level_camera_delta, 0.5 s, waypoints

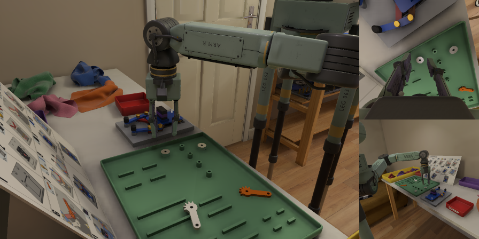R -38 357 651, 0 100 0, 100 0 -1, 39. Camera 436, 0 45 89, 100 -1 0

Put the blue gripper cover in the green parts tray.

R495468561500620500499
